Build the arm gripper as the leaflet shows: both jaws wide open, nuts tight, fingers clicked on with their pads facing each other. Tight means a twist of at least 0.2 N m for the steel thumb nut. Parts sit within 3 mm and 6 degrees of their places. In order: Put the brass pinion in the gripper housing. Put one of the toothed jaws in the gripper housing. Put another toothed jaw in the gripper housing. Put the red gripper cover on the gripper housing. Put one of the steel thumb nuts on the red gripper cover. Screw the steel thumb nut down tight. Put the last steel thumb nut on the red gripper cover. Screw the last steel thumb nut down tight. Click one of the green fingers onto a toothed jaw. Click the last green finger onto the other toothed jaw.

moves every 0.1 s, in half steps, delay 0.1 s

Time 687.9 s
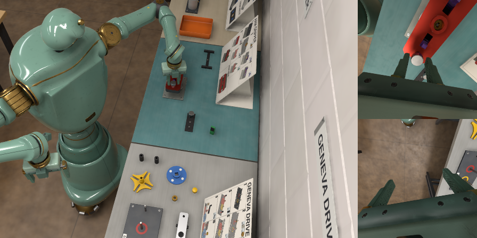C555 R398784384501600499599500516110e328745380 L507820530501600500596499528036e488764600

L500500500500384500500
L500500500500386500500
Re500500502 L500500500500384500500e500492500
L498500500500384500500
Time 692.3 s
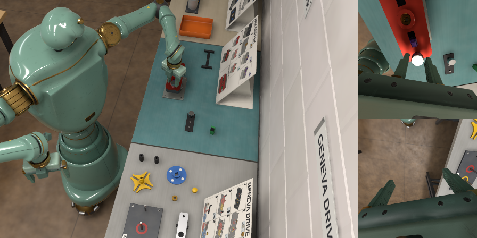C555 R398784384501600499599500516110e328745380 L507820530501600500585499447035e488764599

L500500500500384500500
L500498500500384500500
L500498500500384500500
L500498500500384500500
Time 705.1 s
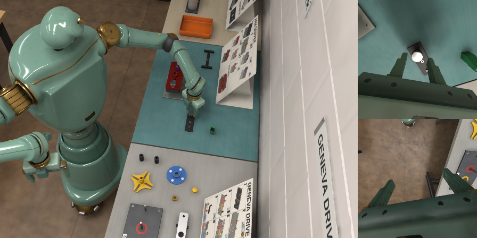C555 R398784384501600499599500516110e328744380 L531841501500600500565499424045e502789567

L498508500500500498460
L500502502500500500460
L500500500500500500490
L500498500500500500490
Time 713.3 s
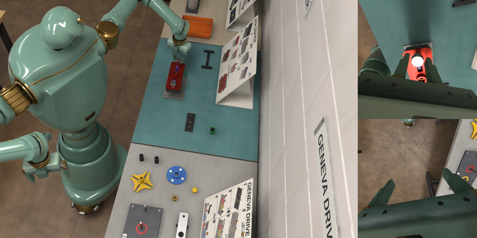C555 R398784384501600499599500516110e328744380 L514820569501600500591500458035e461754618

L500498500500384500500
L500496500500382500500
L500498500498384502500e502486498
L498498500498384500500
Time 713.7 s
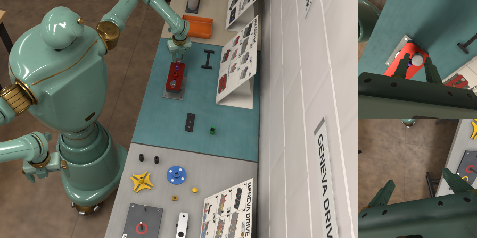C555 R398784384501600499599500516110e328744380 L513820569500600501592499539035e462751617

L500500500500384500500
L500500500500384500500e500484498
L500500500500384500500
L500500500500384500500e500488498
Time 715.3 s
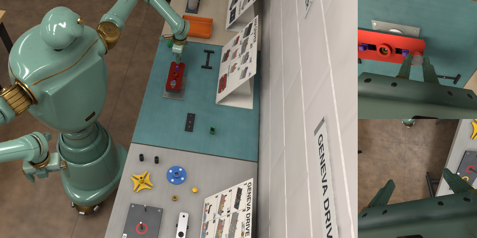C555 R398784384501600499599500516110e328744380 L513820569500600500533500594025e462747616

L500500500500618500500
L500500500500616500500
L500500500500614500500e500520502
L500500500500616500500
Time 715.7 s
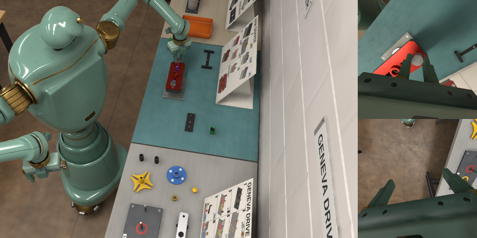C555 R398784384501600499599500516110e328744380 L513820569500600500592500538025e462750617

L500500500500616500500
L500500502500616500500e498514502
L500500502500616500500
L500500502500614500500
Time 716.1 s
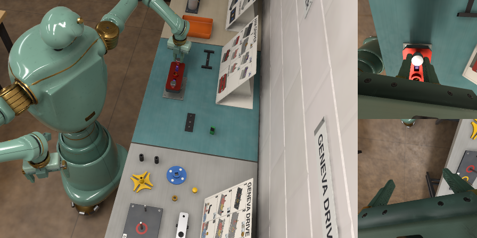C555 R398784384501600499599500516110e328744380 L514820569500600500590500457025e462754617

L500500502500616500500e498518502
L500502500500616500500
L500500500500616500500
L500500500500616500500e496516502
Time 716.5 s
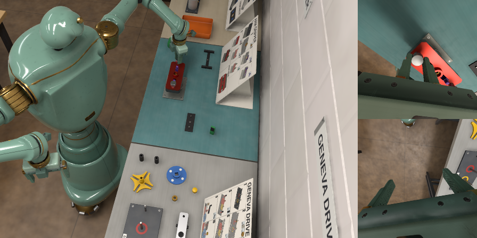C555 R398784384501600499599500516110e328744380 L514820569500600500529500404025e461757618

L500500500500618500500
L500500500500610500500
L500500500500570500500
L500500500500528500500
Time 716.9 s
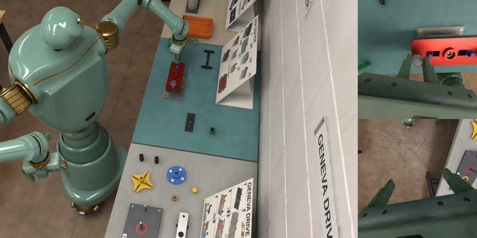C555 R398784384501600499599500516110e328744380 L514820568500600500453500412025e461759618

Le500508500
hold
hold
L500500500500452500514
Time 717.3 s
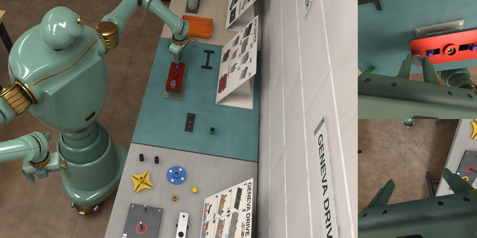C555 R398784384501600499599500516110e328744380 L514820568500600500448500415025e461761618

L500500500500406500510
L500500500500386500500e504488498
L500498500500384500500
L500498502500384500500
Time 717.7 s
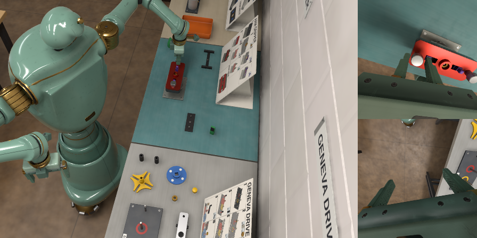C555 R398784384501600499599500516110e328744380 L514820568500600500509500400035e461758618

L500500502500384500500e500486500
L500500500500384500500
L500498500500384500500
L498498500500384500500e504488496
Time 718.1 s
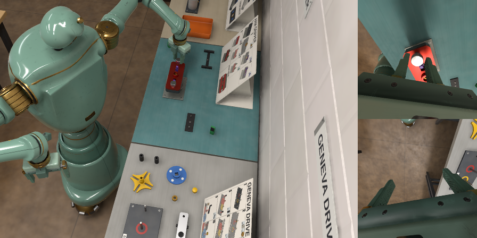C555 R398784384501600499599500516110e328744380 L514820569500600500580500440035e462755618

L498500500500386500500
L498500500500384500500
L500500500500384500500e502486498
L500500498500384500500
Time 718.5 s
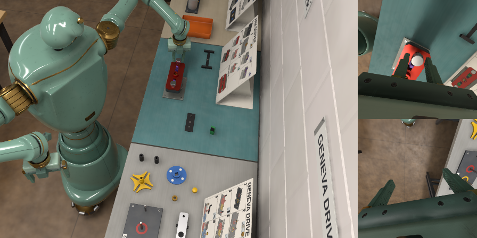C555 R398784384501600499599500516110e328744380 L513820569500600500598500519035e462752617

L500500498500384500500
L500500500500384500500e500486498
L500498500500384500500
L500498500500384500500e500488498
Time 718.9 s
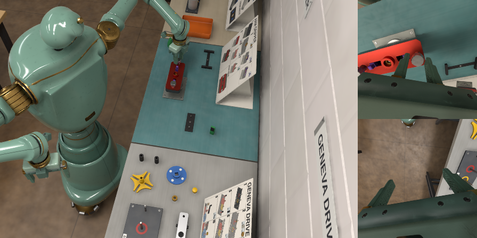C555 R398784384500600499599500516110e328744380 L513820569500600500552500586035e462748616

L498500500500384500500
L498500500500384500500
L500498500498384500500e502484496
L500498500498384500500
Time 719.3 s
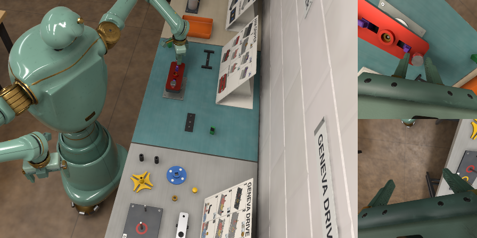C555 R398784384501600499599500516110e328744380 L513820568500600501470499595035e462745616

L500500500500400500500
L498500500500476500500e498498500
L500500500500562500465
L500500502500608500500
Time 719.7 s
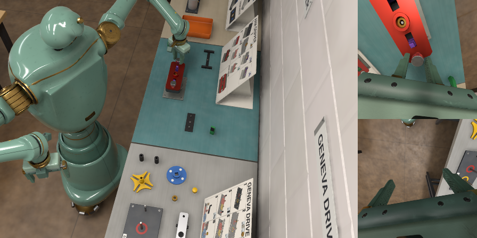C555 R398784384500600499599500516110e328744380 L513820568500600500435500576034e463742615

L500500500500618500500e495520509
L500500500500616500500
L500500500498616500500
L500500500500616500500e497518506
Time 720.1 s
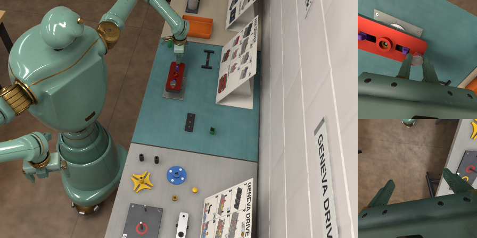C555 R398784384501600499599500516110e328744380 L513820568500600500512500599025e462746616

L500500500500618500500
L500500500500618500500
L500500498500616500500e498518504
L500500498500616500500
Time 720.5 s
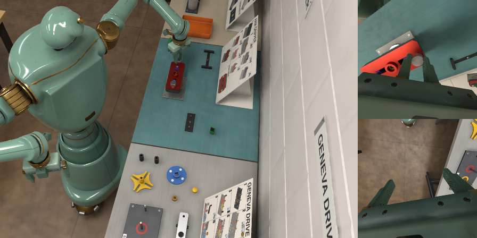C555 R398784384501600499599500516110e328744380 L513820569500600501582500557025e462749617

L500500498498618500500
L500500498498616500500e496516504
L500500498500616500500
L500500498500616500500
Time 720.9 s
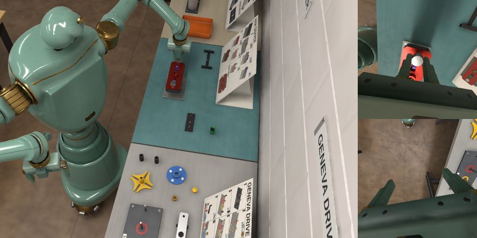C555 R398784384501600499599500516110e328744380 L513820569500600500597500476025e462753617

L500502498500614500500e502518500
L500500498500616500500
L500500500500616500500
L500500500500618500500e496516502
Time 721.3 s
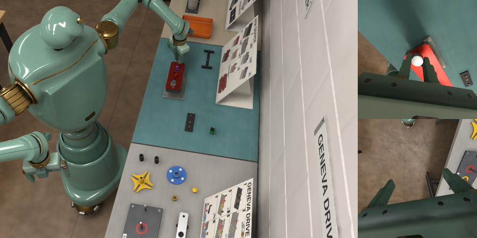C555 R398784384501600499599500516110e328744380 L514820569501600500548500412025e462756618

L500502500500616500500
L500502500500616500500e496518502
L498502500500600500500
L498500500500524500500
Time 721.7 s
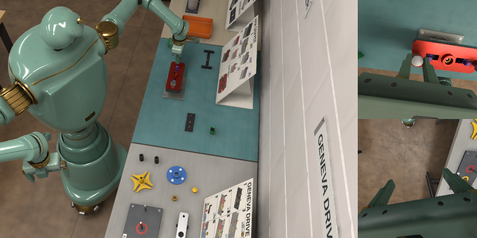C555 R398784384501600499599500516110e328744380 L514820568500600500468500405025e461759618

L498500500500438500515e500494500
L498500500500392500510
L498500500500384502500
L500500500500384502500e506486497
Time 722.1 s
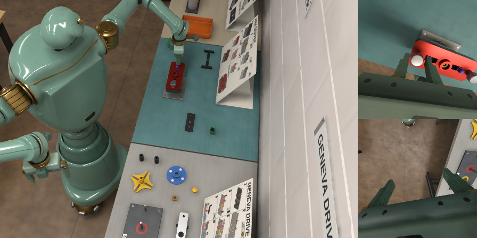C555 R398784384501600499599500516110e328744380 L514820569500600500509500400035e461758618

L500500500500384500500
L500500500500382500500e500488500
L498500500500384500500
L500498500500386500500e502488498
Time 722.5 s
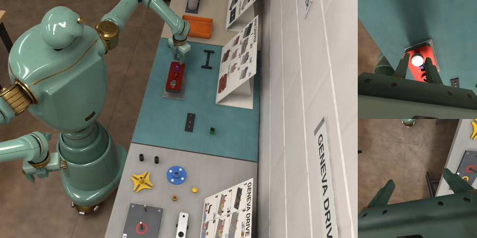C555 R398784384501600499599500516110e328744380 L514820569500600500580500440035e462755617

L500500502500384500500
L500500502500384500500
L500500500500384500500e502488498
L500498500500384500500
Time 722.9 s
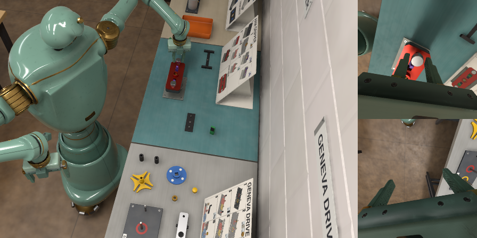C555 R398784384501600499599500516110e328744380 L513820569500600500598500519035e462752617

L500498500500384500500
L500500500500384500500e500486498
L500500498500384500500
L500500500500384500500
